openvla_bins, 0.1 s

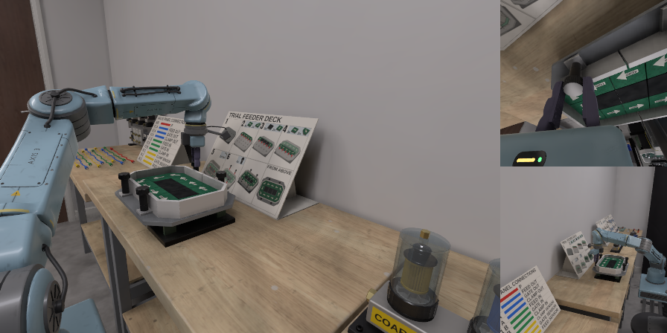R -166 -12 800, -3 97 26, 40 25 -88, 26. Base. Camera 315, 2 -97 -26

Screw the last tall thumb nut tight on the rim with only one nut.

128 128 128 128 128 128 130 128 128 128
